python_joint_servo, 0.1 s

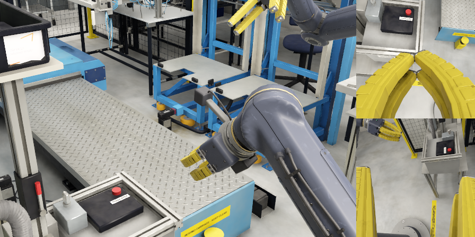R joints 25 62 3 138 -104 76 4, 446 -246 1210, 47 77 -44, 65 -64 -42, 110. L joints 39 37 -29 120 -149 97 -15, 599 156 1036, 47 -54 -70, -65 -75 15, 0. Camera 616 843 1478, 2 -89 -45, -100 -2 1
right.servo_j([0.433, 1.081, 0.047, 2.415, -1.818, 1.332, 0.065])
right.gripper.move(0.110)
left.servo_j([0.678, 0.644, -0.498, 2.100, -2.604, 1.697, -0.270])
left.gripper.move(0.000)

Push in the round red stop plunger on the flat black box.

right.servo_j([0.431, 1.080, 0.049, 2.415, -1.816, 1.331, 0.063])
left.servo_j([0.719, 0.572, -0.600, 2.003, -2.694, 1.651, -0.268])
